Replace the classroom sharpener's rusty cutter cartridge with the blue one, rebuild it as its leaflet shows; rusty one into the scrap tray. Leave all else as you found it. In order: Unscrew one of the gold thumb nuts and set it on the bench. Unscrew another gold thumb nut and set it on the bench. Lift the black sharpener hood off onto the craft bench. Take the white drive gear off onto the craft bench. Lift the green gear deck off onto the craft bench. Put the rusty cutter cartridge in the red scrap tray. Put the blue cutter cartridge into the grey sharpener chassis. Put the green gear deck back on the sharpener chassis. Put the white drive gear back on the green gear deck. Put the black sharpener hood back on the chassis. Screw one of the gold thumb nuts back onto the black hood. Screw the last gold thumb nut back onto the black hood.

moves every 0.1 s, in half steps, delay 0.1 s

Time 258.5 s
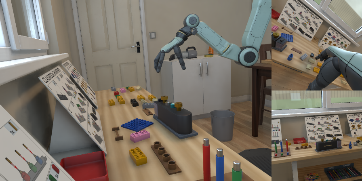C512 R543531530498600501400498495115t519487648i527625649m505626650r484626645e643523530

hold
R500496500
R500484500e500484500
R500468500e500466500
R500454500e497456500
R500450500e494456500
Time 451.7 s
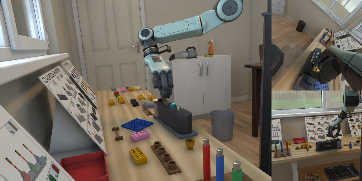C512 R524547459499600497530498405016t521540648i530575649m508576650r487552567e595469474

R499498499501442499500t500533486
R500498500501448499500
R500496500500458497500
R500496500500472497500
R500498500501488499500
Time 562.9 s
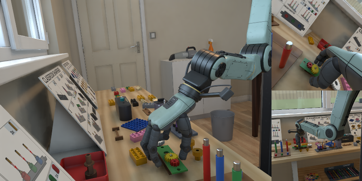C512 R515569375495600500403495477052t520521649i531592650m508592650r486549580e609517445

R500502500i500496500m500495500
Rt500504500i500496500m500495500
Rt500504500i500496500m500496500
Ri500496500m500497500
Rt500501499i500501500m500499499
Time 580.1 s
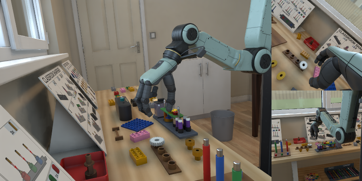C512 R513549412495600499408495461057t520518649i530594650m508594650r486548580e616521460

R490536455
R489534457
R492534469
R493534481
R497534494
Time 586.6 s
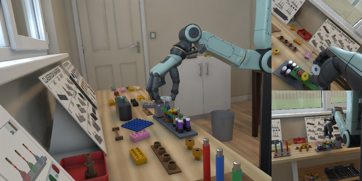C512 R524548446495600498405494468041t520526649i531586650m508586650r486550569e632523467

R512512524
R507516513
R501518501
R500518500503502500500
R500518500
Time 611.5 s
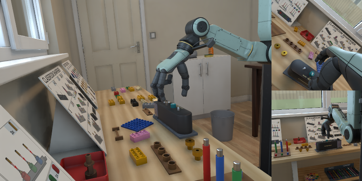C512 R530544439498600500405498468072t520511648i531602650m508602650r486548579e637515468

R500502500e514460503
Re511460503
Re511460503
Re510460502
Re510460502
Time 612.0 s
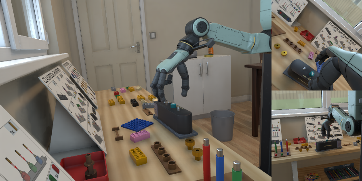C512 R530544439498600500405498468072t520511648i531602650m508602650r486548579e640504469

Re507460502
Re507460502
Re506460500
R500498500e504460501
Re503460500
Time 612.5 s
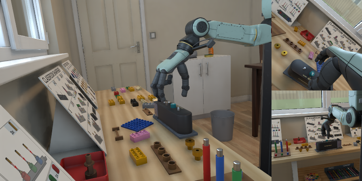C512 R530544439498600500405498468072t520511648i531602650m508602650r486548579e642493469

Re503460500
Re501460501
Re500460500
Re500464500
R500498500e500474500
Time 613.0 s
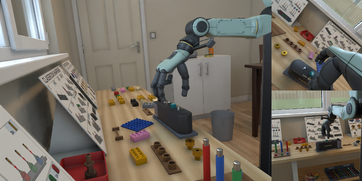C512 R530544439498600500405498468072t520511648i531602650m508602650r486548579e642482469

Re500482500
hold
Re500490500
R500498500
hold
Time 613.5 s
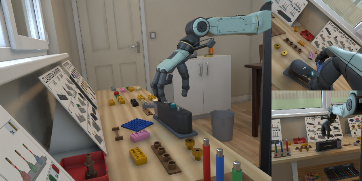C512 R530544439497600500405498468072t520511648i531602650m508602650r486548579e642477469

hold
hold
R502500482500498500500t500503500i500499500m500498500
R505500462t500506500i500495500m500495500
R508500439500498500500t500509500i500492500m500492500
R509500422500496500500t500511500i500490500m500490500
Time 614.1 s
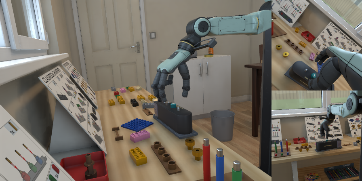C512 R530544435497600500405498468067t520513648i531600650m508600650r486548579e641477469

R510500415t500504500i500495500m501495500
R511504417499496499500t500502500i500495500m501495500
R510512421t500502500i500496500m500496500
R510520427
R508524431499496501500t500502500i500498500
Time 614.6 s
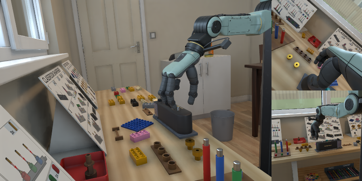C512 R533545413498600501406498465048t520522648i531589650m508589650r486548579e635477468

R508528434t500510499i499494499m500495499r500500498
R505528434t500501500i500500499m501500500r500500501
R507528432499498499500i500502500m500501500r500500501
R506526431499496499500
R507528435
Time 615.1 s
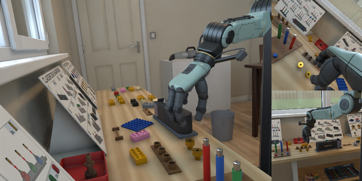C512 R535553394497600500407498463041t520526648i530587649m509587649r486548580e627477462

R505532451
R502532468
R502526482
R500520489
hold
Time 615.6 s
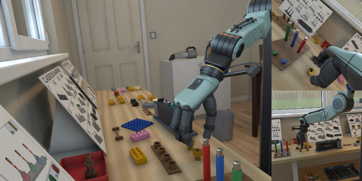C512 R535561382498600500408498462043t520525648i530588650m508587650r486548580e620475454

R501502499
hold
hold
R500504500
R500510500
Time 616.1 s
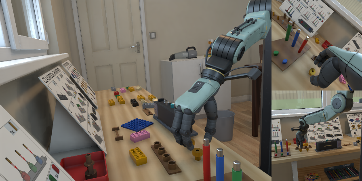C512 R536562381498600500408498462043t520525648i530588650m508587650r486548580e620475454

R500514500
R500518500
R500520500
R500520500
R499516499
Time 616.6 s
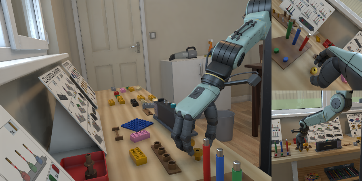C512 R536567381498600500408498462043t520525648i530588650m508587650r486548580e619475453

R500512500
hold
hold
hold
Rt500503500i500497500m500497500
Rt500504500i500495500m500496500
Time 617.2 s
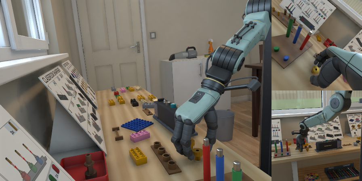C512 R536569381498600500408498462043t520525648i530588650m508587650r486548580e618475452

Rt500504500m500496500
Rt500503500i500495500m500496500
Rt500503500i500495500m500496500
Rt500503500i500495500m500496500
Rt499503500i500495500m500496500
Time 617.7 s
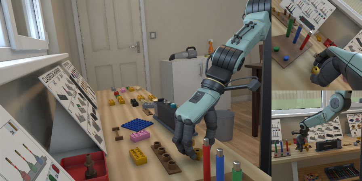C512 R536569381498600500408498462031t520530648i530580650m508581650r486548580e618475452

Rt499503500i500495500m500496500
Rt500503500i500495500m500496500
Rt500504500i500495500m500496500
Rt500501500i500499500m500496500
Ri500498499m501500500
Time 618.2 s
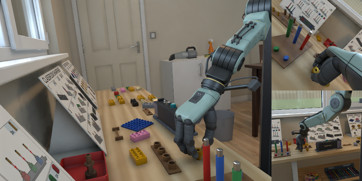C512 R536569381498600500408498462021t519534649i531574650m508575650r486548580e618475452

Rt501514496i499492497m500495497r500500498
Rt503525492i498487496m499490495r500500496
Rt503526491i498487495m499489495
Ri498486496r500500496
Rt502524492i497486495m500489495r500500497
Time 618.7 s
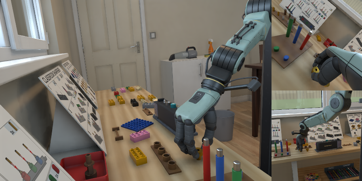C512 R536569381498600500408498462017t520537648i531573650m508573649r486548576e618475452

Rr500500497
R500500500r500501497
R500496500
R500490500m499489496r500501497
R500482500
